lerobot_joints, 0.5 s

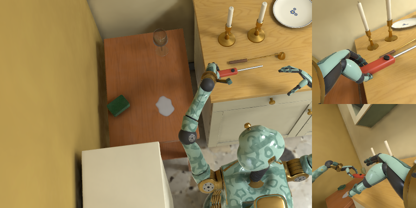R joints 167 48 6 84 50 -65 -31, 402 -181 1013, -14 97 -17, 91 20 37, 81, tips 13 -10 103, 18 89 104, 3 90 105. L joints 140 20 62 60 121 62 -130, 512 73 947, 11 -39 -91, -99 -11 -7, 24, tips 13 -20 104, 18 -56 105, 4 -56 105. Torso joints 417. Camera -262 292 2499, 40 4 -92, -10 -99 -8
{"right_j1.pos": 167.0, "right_j2.pos": 47.7, "right_j3.pos": 5.8, "right_j4.pos": 84.4, "right_j5.pos": 49.6, "right_j6.pos": -65.1, "right_j7.pos": -31.4, "right_grip.pos": 100, "right_thumb_x.pos": 12.6, "right_thumb_y.pos": -10.3, "right_thumb_z.pos": 103.3, "right_index_x.pos": 17.8, "right_index_y.pos": 89.0, "right_index_z.pos": 104.3, "right_middle_x.pos": 3.4, "right_middle_y.pos": 89.5, "right_middle_z.pos": 105.3, "left_j1.pos": 140.3, "left_j2.pos": 19.9, "left_j3.pos": 62.1, "left_j4.pos": 60.4, "left_j5.pos": 120.9, "left_j6.pos": 62.1, "left_j7.pos": -129.6, "left_grip.pos": 30, "left_thumb_x.pos": 12.8, "left_thumb_y.pos": -19.5, "left_thumb_z.pos": 104.2, "left_index_x.pos": 17.9, "left_index_y.pos": -56.1, "left_index_z.pos": 105.3, "left_middle_x.pos": 3.6, "left_middle_y.pos": -56.4, "left_middle_z.pos": 104.7, "t1.pos": 417.1}

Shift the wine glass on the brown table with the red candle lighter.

{"right_j1.pos": 167.0, "right_j2.pos": 47.8, "right_j3.pos": 5.8, "right_j4.pos": 84.3, "right_j5.pos": 49.6, "right_j6.pos": -65.2, "right_j7.pos": -31.4, "right_grip.pos": 100, "right_thumb_x.pos": 12.6, "right_thumb_y.pos": -10.2, "right_thumb_z.pos": 103.3, "right_index_x.pos": 17.8, "right_index_y.pos": 89.0, "right_index_z.pos": 104.3, "right_middle_x.pos": 3.4, "right_middle_y.pos": 89.5, "right_middle_z.pos": 105.3, "left_j1.pos": 144.1, "left_j2.pos": 29.3, "left_j3.pos": 54.4, "left_j4.pos": 56.0, "left_j5.pos": 117.1, "left_j6.pos": 63.5, "left_j7.pos": -133.6, "left_grip.pos": 12, "left_thumb_x.pos": 15.8, "left_thumb_y.pos": -45.5, "left_thumb_z.pos": 95.2, "left_index_x.pos": 17.1, "left_index_y.pos": -38.2, "left_index_z.pos": 99.2, "left_middle_x.pos": 3.8, "left_middle_y.pos": -48.5, "left_middle_z.pos": 102.0, "t1.pos": 417.1}
